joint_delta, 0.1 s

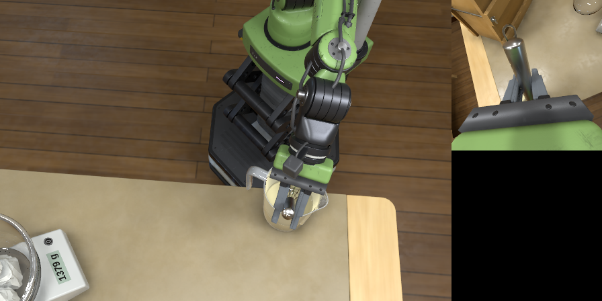R joints -59 34 -23 69 -3 35 -162, 472 417 204, 60 34 -72, 50 -87 0, 23. Torso joints 178. Camera 708 534 1002, -27 -32 -91, -76 65 0

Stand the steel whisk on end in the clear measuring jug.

R497498499511502491500477
